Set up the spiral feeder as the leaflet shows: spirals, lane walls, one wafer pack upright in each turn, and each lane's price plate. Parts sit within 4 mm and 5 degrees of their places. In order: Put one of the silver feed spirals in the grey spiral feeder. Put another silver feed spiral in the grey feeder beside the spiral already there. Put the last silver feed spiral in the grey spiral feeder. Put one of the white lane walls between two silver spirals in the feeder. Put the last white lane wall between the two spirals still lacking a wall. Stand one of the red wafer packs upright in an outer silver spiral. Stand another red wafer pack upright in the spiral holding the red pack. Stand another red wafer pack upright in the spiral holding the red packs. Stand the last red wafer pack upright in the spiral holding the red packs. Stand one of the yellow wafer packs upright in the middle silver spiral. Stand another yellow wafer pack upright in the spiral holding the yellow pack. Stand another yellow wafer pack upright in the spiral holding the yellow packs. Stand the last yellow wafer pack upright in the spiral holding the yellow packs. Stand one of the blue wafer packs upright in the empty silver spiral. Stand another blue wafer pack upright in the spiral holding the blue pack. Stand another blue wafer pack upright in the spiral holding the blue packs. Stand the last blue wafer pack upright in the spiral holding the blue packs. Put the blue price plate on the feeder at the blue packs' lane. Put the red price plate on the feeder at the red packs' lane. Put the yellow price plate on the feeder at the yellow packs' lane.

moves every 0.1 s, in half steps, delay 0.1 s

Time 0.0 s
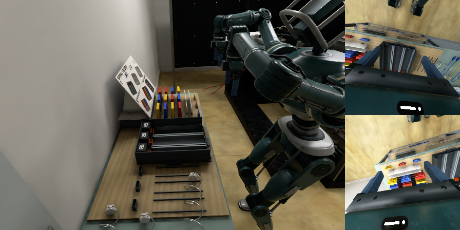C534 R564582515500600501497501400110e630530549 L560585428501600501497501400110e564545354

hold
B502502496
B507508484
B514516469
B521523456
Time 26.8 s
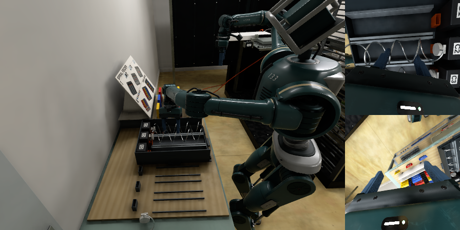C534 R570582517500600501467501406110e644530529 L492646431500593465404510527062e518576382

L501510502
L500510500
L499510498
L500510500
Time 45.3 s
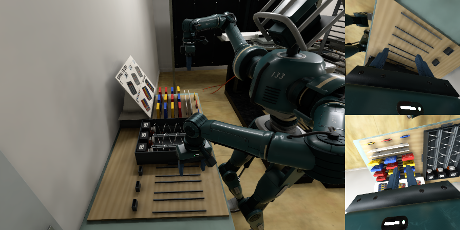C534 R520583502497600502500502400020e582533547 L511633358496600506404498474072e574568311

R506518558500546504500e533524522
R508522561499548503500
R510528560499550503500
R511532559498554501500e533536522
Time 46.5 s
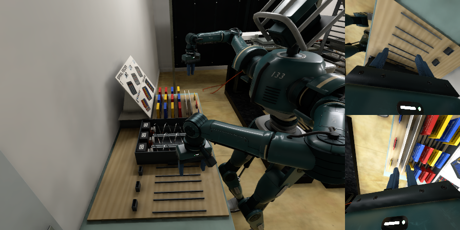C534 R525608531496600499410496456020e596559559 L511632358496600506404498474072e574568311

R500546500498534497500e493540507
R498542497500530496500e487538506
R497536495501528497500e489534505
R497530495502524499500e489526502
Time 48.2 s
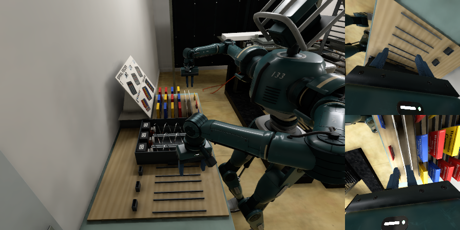C534 R523627529503600500400503501020e589573560 L511632358496600506404498474072e574568311

R500552500
R500536500
R500518500
hold
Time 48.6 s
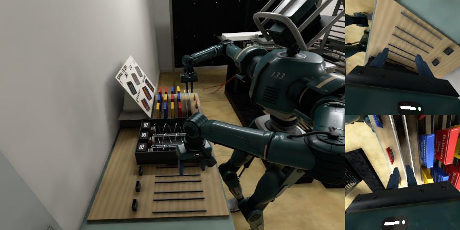C534 R523637529504600500400504501020e588573560 L511632358496600506404498474072e574568311

hold
hold
R500500500
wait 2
R500512500500498500500
R503526501
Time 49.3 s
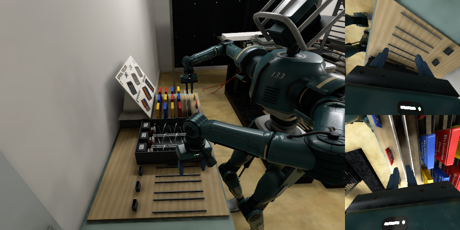C534 R523637529504600500400504501020e588573560 L511632358496600506404498474072e574568311

R503538501499498498500
R503544501
R502540499
R502532499
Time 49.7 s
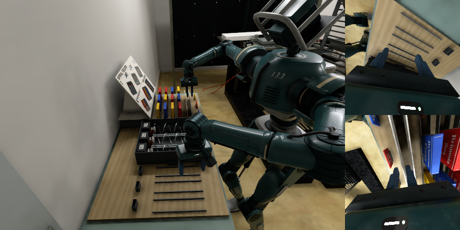C534 R523646529505600500400505500020e586573560 L511632358496600506404498474072e574568311

R500516500
hold
R500500500
hold
R500500500500500500481
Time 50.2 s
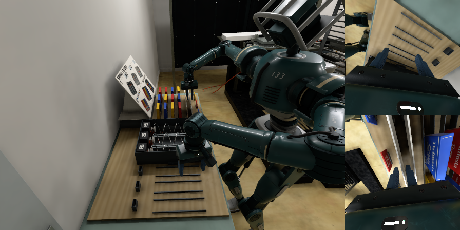C534 R524649529505600500400505500020e586573560 L511632358496600506404498474072e574568311

hold
hold
hold
R500496500
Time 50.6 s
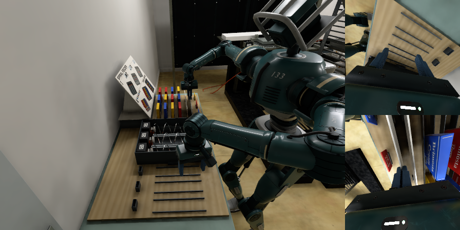C534 R524649529505600500400505500002e586573560 L511632358496600506404498474072e574568311

R500480500
R500458500499500503500
R500430500
R501410497500500504500
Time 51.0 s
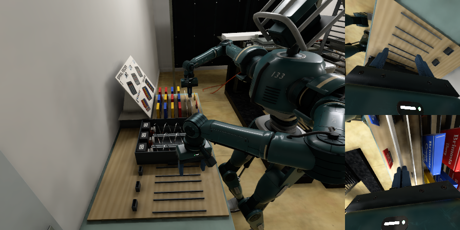C534 R524640529504600499400503500002e588572560 L511632358496600506404498474072e574568311

R499402487502506506500
R495410470502512506500
R490442443499524503500
R485478417498534501500
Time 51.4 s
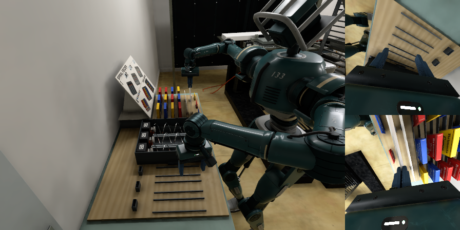C534 R523622522499600500400499510002e587572560 L512632358496600506404498474072e574568311

R483498406500538500500
R483500406500538500500
R483500406499538498500
R482500405497538499500e415514471
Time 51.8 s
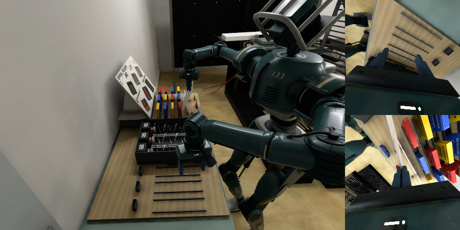C534 R520622502500600500407500537002e570576556 L511632358496600506404498474072e574568311

R483500406498538501500e417508465
R483500406500538500500
R483500406500540500500
R483500406498540501500
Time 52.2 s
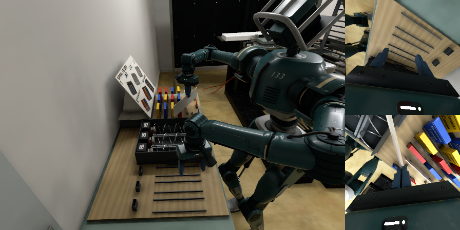C534 R516622482500600500421500562002e552578546 L511632358496600506404498474072e574568311

R483500406498538501500
R485498408500538500500
R483498406500540500500
R483500406498538501500
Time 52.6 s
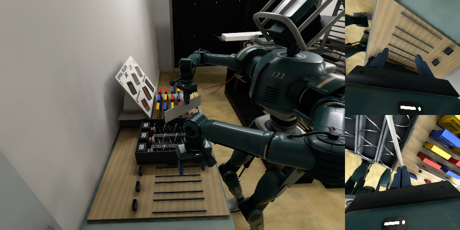C534 R513622461499600500443499582002e536580531 L511632358496600506404498474072e574568311

R485500408498538501500
R485500408500538500500e453498421
R483500406500538500500e458496418
R482500407498538501500e463494412
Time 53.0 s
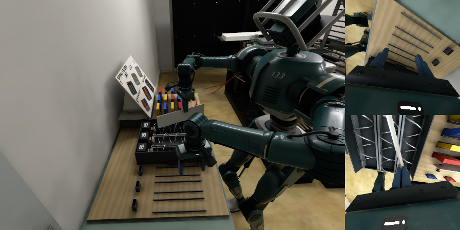C534 R509622439500600500472500596002e526580513 L511632358496600506404498474072e574568311

R483500409498538501500
R486502410498538501500
R487512423500532500500
R490524443500522500500
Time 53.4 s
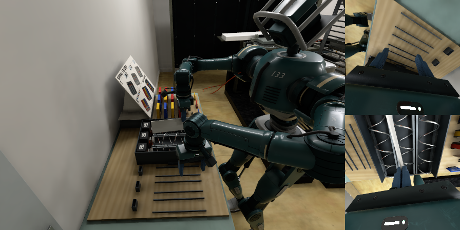C534 R506623421500600500497500600002e521580495 L511633358496600506404498474072e574568311

R495526470498512501500
R499520491
R498510501
hold
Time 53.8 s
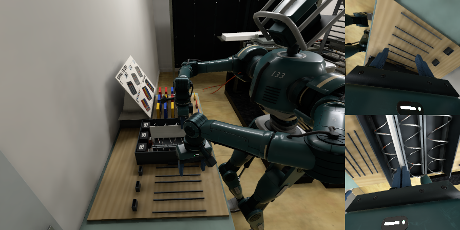C534 R505627418499600500500500600002e520582491 L511632358496600506404498474072e574568311

hold
hold
hold
R501514502
R500528504
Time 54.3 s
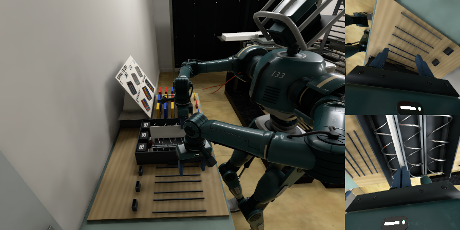C534 R505629419499600500500500600002e520583492 L511632358496600506404498474072e574568311

R499544503
R500550500
R502542499
R500528500
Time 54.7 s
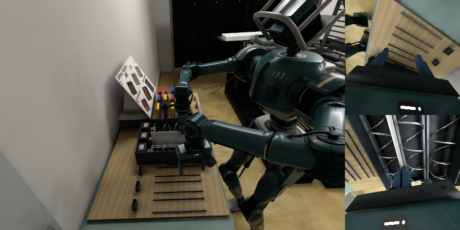C534 R505637419499600500500500600002e521587492 L511633358496600506404498474072e574568311

R500514500
hold
R500500500
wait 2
R500502500
R500506500503500501500
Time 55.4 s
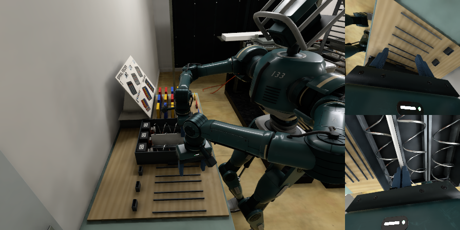C534 R505639419499600500500500600002e521588492 L511632358496600506404498474072e574568311

R499508498
R499508498
R500510500
R500510500
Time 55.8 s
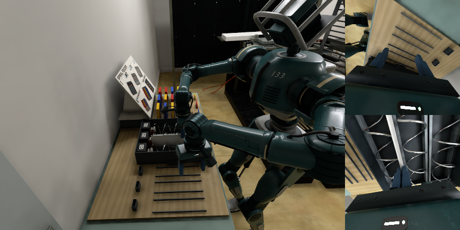C534 R505641419499600501500499600002e521589491 L511632358496600506404498474072e574568311

R498510501
R500510500
R501510502
R500510500
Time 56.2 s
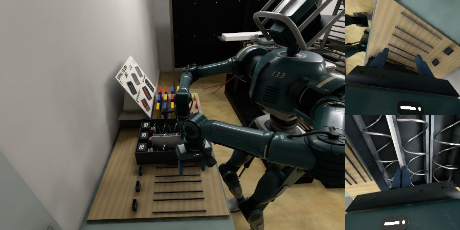C534 R505644419499600501500499600002e521590491 L511632358496600506404498474072e574568311

R500510500
R500510500
R500510500
R500510500
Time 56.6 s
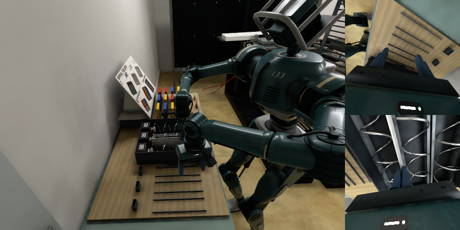C534 R505646419499600501500499600002e522591491 L511632358496600506404498474072e574568311

R500508500
R500508500
R500508500
hold
